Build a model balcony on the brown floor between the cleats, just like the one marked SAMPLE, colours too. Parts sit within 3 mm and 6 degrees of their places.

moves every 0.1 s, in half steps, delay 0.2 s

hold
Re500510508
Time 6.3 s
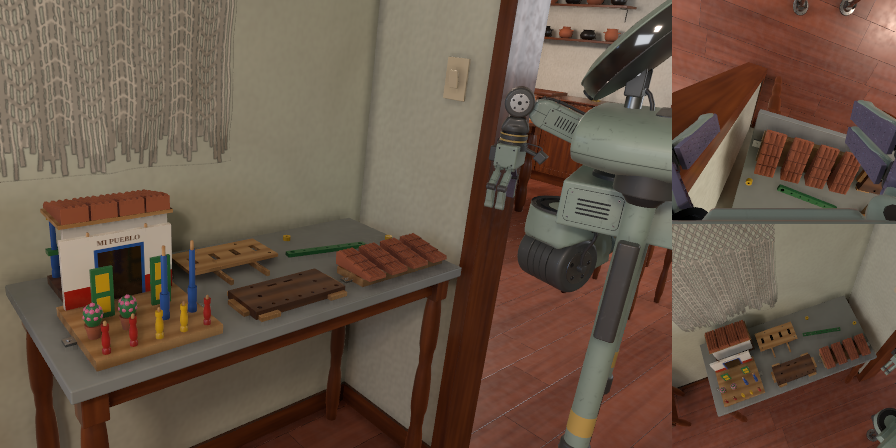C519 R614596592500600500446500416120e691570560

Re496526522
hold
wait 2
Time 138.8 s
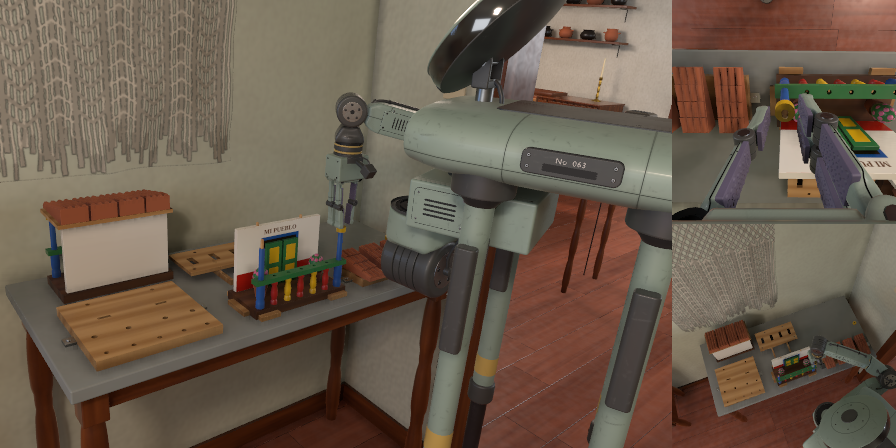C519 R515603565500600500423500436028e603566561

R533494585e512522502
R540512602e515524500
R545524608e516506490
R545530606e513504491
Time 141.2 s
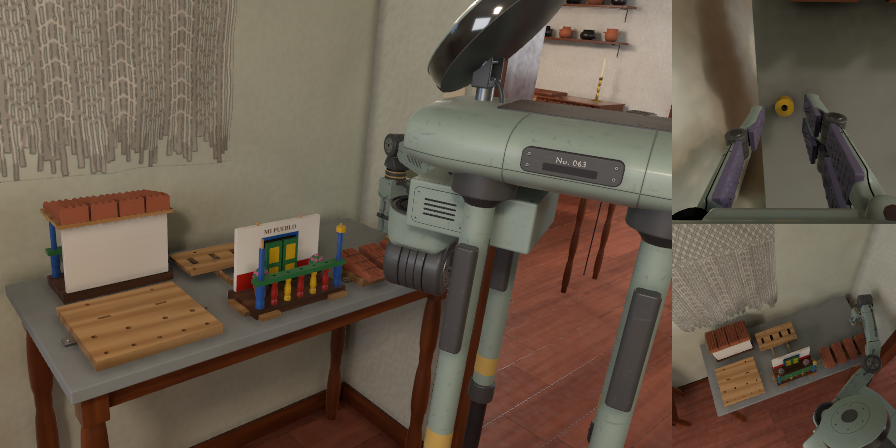C519 R555641664500600500423500436039e585590579

R501510498
R501520498
R500532500
R498534499
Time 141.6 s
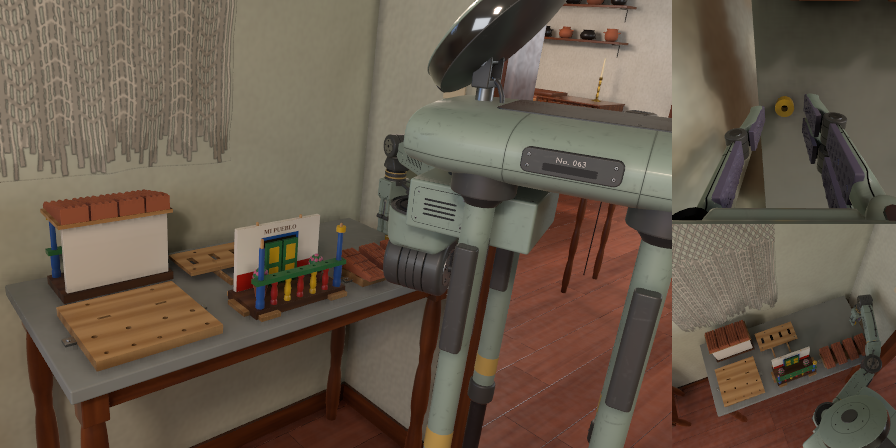C519 R555642663500600500423500436039e585591579

R498522499
R500508500
hold
R500500500500500500460
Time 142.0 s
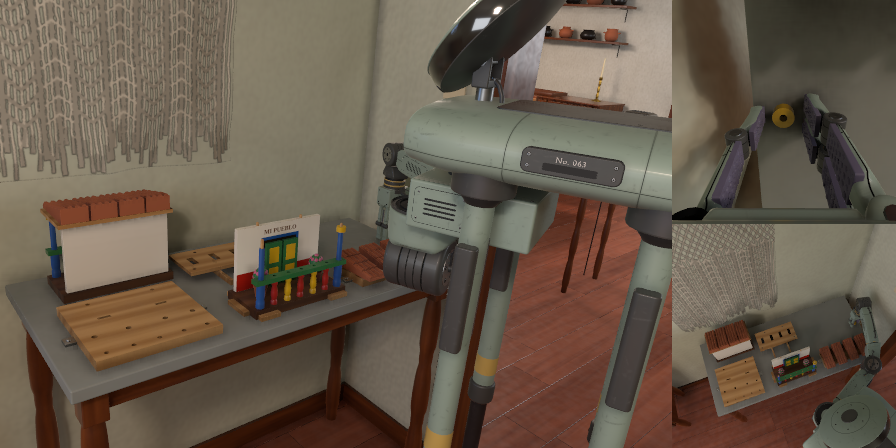C519 R555647663500600500423500436039e586594579

hold
hold
hold
hold
hold
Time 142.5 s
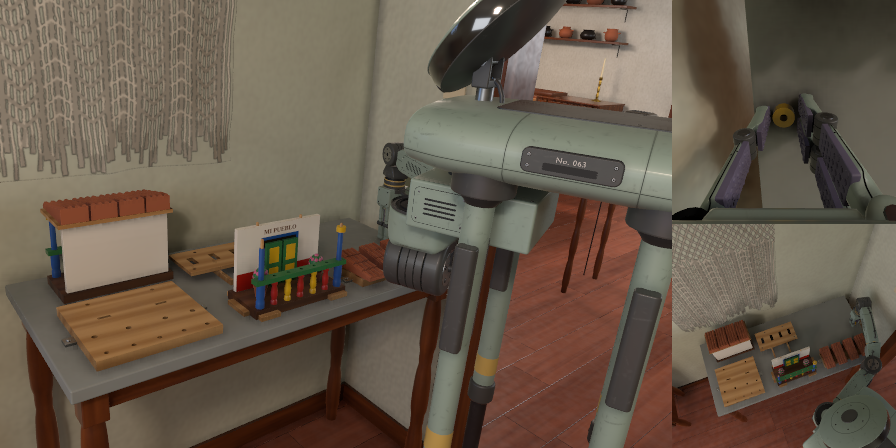C519 R555647663500600500423500436024e586594579

hold
hold
hold
hold
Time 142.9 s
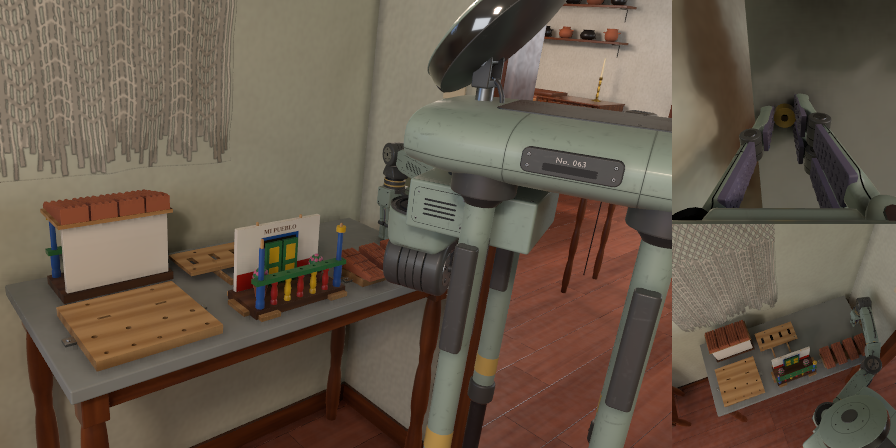C519 R555647663500600500423500436019e586594579

R493476489
R485452474
R471438451e530466482
R458438431e539464476
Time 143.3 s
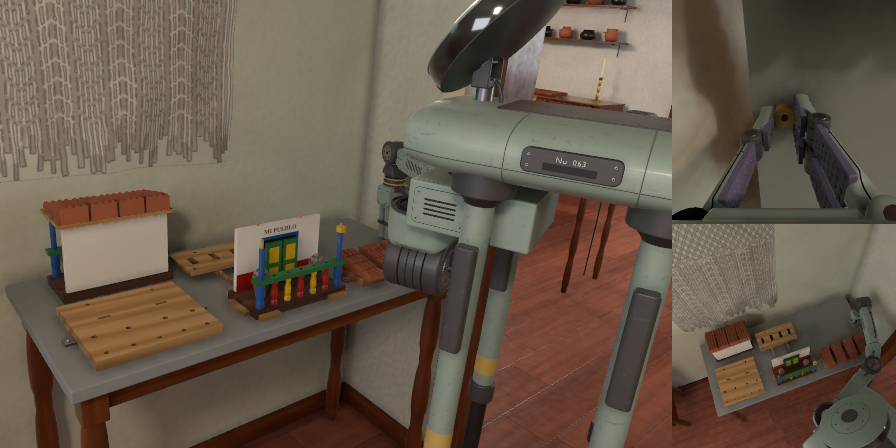C519 R554645662500600500423500436019e587593578

R450442418e540468472
R446444415e529474480
R445448412e525476480
R445450412e517476484
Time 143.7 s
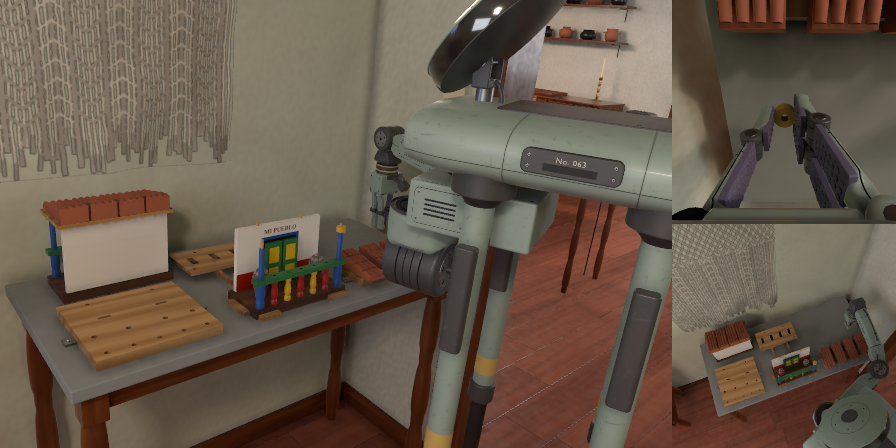C519 R546632648500600502423501436019e594587574

R447454413e513474485
R445454412e508472488
R443454412e503472490
R443456412e498472493
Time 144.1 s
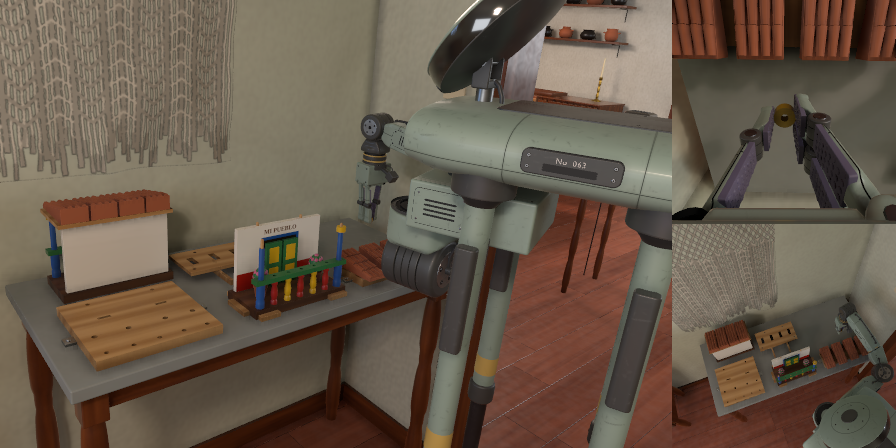C519 R535622630501600501423501436019e599581570

R442456409e495474494
R444456410e491470495
R444458410e486468498
R440460409e481468501
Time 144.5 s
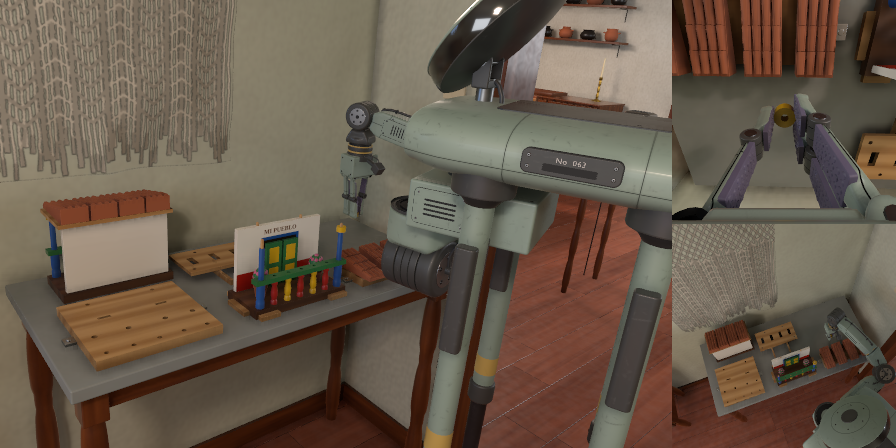C519 R523613611500600501423501436019e599575568

R440462409e476468503
R438464406e472466502
R440468407e468464503
R438472406e461478513
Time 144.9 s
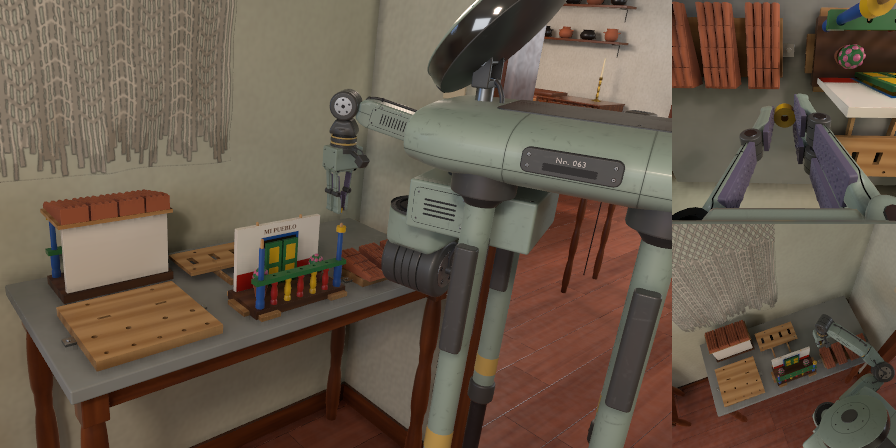C519 R512605593501600501423501436019e596568567

R437474404e451492525
R438478402e444496527
R438482402e438496527
R438484402e428490524
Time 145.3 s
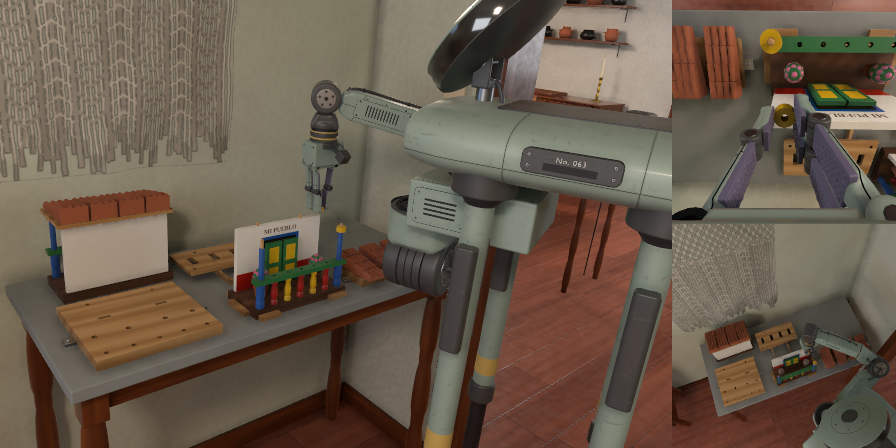C519 R500599573500600501423501436019e588563569

R439488404
R439490404e420482516
R439494404e411492517
R439498404
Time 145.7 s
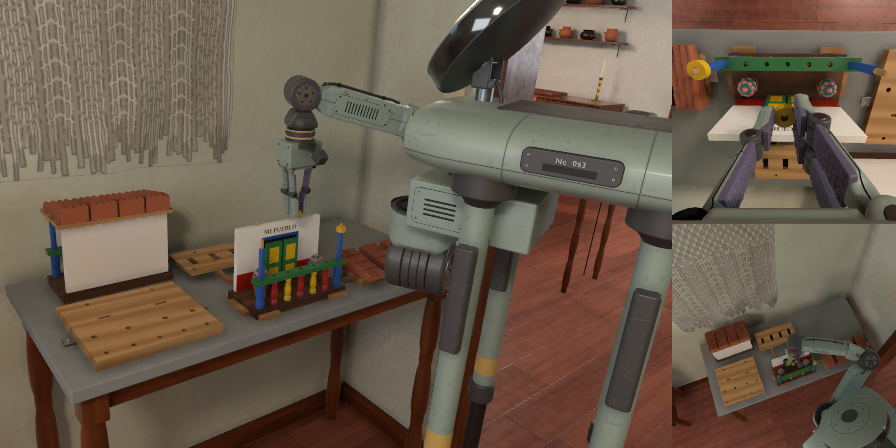C519 R488597554501600501423501436019e574560574

R449506420e424486502
R458510433e426506509
R473516458e450518512
R484520476
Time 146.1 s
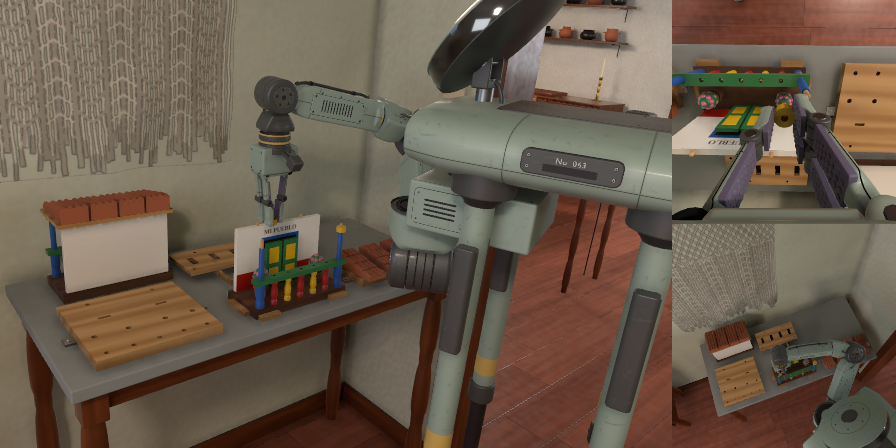C519 R477597535501600501423501436019e556557575

hold
R499504498
hold
R500500500
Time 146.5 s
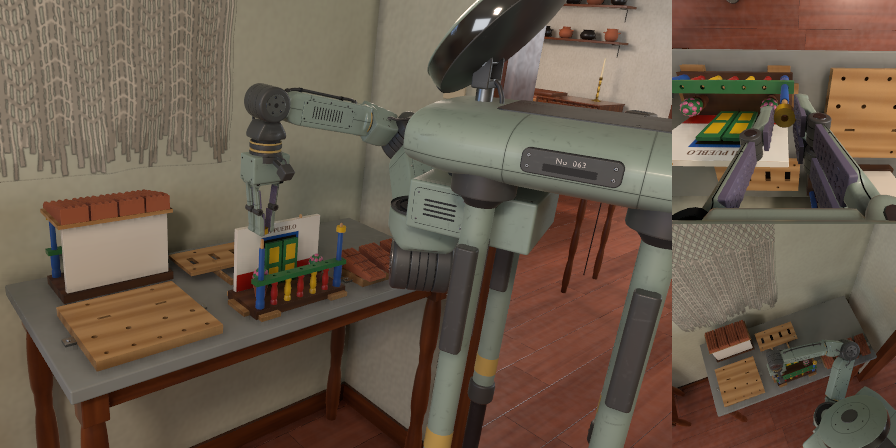C519 R474600531500600500423500436019e549559577

R500502500
R500510500
R500518500
R500518500
R500516500
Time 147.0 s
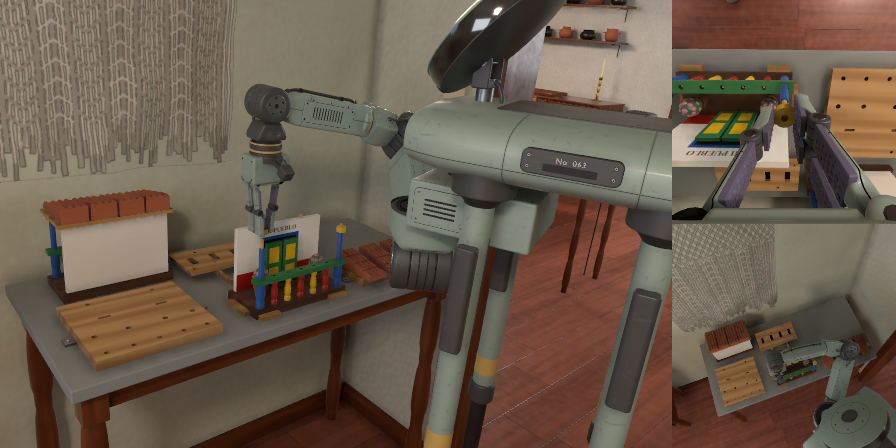C519 R474600531500600500423500436019e549559577

R500520500
R500524500
R500522500
R500518500
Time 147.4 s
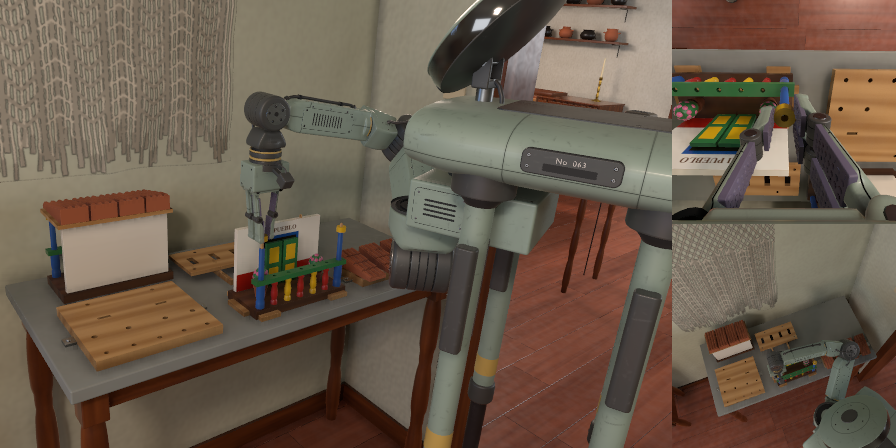C519 R474604531500600500423500436019e549561578

hold
hold
hold
R500502500500500500510
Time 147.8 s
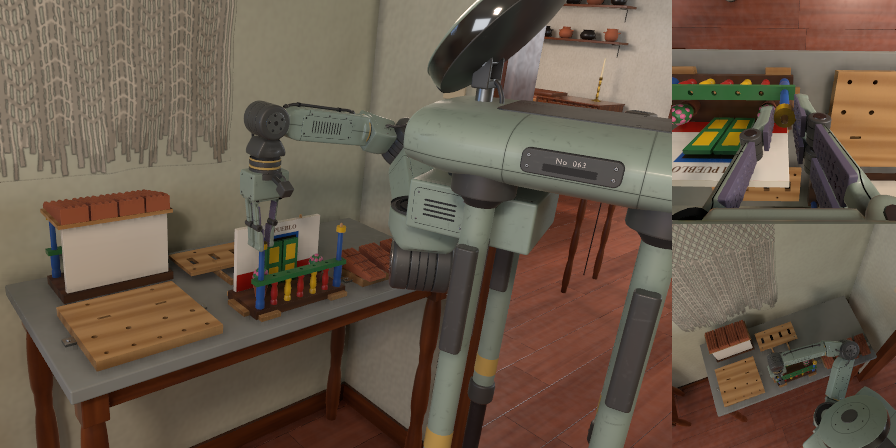C519 R474608531500600500423500436019e549563578

R500502500500500500509
R500500500
hold
R500486500
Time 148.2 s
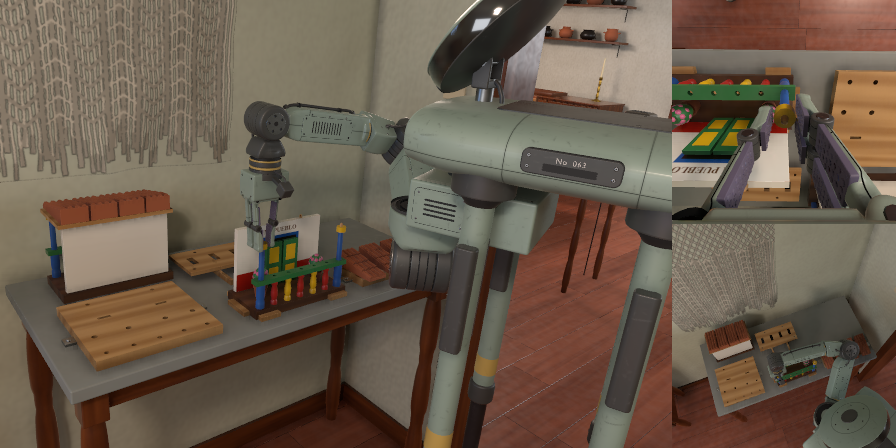C519 R474608531500600500423500436027e549563578

R500466500
R495450509
R486448525
R476462551500500500540e497492495
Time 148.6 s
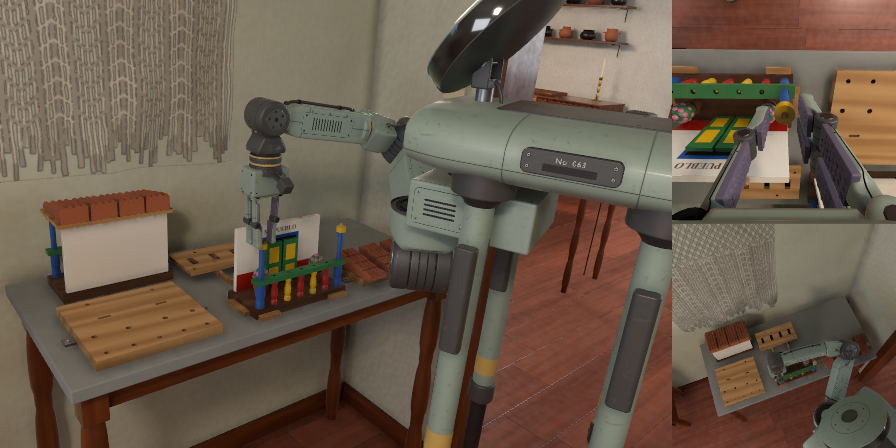C519 R474606531500600500423500436028e549562578

R468484578500500500540e501506502
R468506599500500500540e503520509
R471522604500500500540
R471534602502500501540
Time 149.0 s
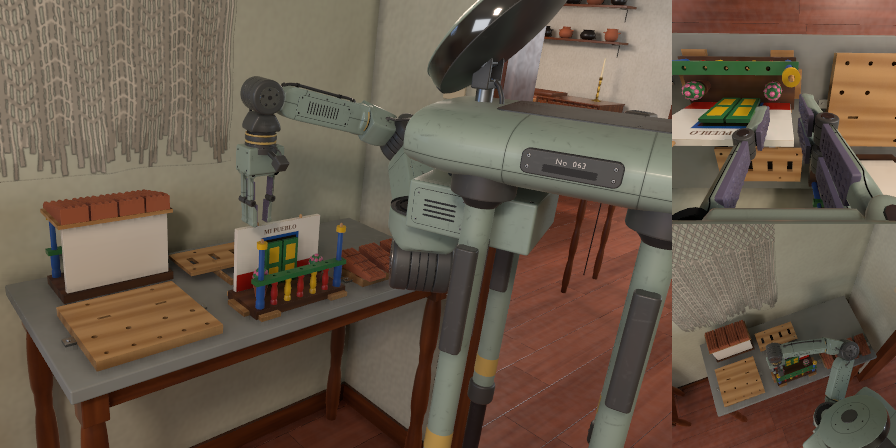C519 R469597540500600500423500436032e548560577

R472542600502500501540
R469548597502500501534
R465552594e484528510
R459554586
